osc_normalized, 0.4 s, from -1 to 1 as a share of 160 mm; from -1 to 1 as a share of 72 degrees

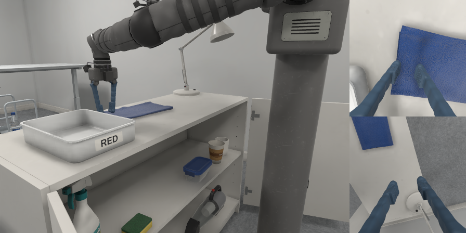R 654 -269 1096, 0 0 -100, 93 -37 0, 40. L 667 133 816, 0 0 -100, -37 -93 1, 30. Camera 84 878 1035, 36 -90 -26, -93 -37 0

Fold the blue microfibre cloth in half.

[0.000, 0.000, 0.000, 0.000, 0.000, 0.000, 0.36, 0.000, -0.002, -0.043, 0.000, 0.000, 0.000, 0.68]
